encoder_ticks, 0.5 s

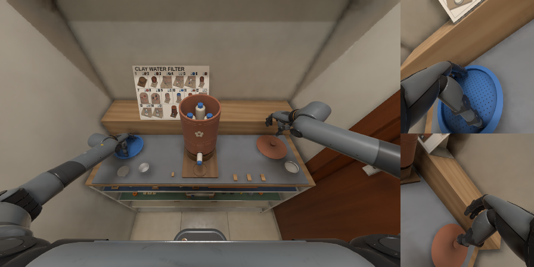R joints 25 85 -44 110 56 -39 28, 586 -375 217, 5 -10 -99, 96 27 2, 52, tips 17 12 124, 27 81 125, 6 81 124, -13 41 66. L joints 21 58 -44 73 57 -26 21, 608 440 30, 2 -7 -100, -100 0 -2, 96, tips 17 17 120, 29 -110 122, 6 -111 123, -18 -111 119. Torso joints 774. Base. Head 0 50. Camera 127 0 725, 64 0 -77, 0 -100 0
2336,3010,1549,3302,2684,1601,2370,52,17,12,124,27,81,125,6,81,124,-13,41,66,2292,2709,1546,2878,2692,1747,2281,96,17,17,120,29,-110,122,6,-111,123,-18,-111,119,774,0,0,2048,2048,2617

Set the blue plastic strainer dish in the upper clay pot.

2336,3010,1549,3302,2684,1601,2370,52,17,13,124,27,81,125,6,81,124,-13,41,66,2296,2701,1542,2865,2696,1752,2274,96,17,23,117,30,-116,118,6,-118,119,-19,-117,115,774,0,0,2048,2050,2617
